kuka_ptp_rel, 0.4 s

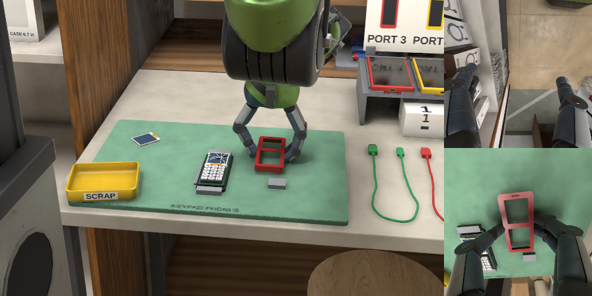R joints 4 20 61 39 -89 78, 573 -184 25, 0 0 -100, 8 -100 0, 41, tips 0 -28 144, 12 30 146, -12 30 146. L joints 41 32 52 -27 -114 -45, 442 594 85, 0 0 -100, -100 0 0, 126, tips 0 75 145, 12 -74 147, -12 -74 147. Torso joints 736. Camera -428 -323 570, 86 19 -47, 21 -98 -1

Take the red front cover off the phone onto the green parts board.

R: GRIP(46.9)
R: SET_thumb({thumb_x 0.0, thumb_y -33.4, thumb_z 11.4})
R: SET_index({index_x 0.0, index_y 31.2, index_z 9.0})
R: SET_middle({middle_x 0.0, middle_y 31.1, middle_z 9.0})
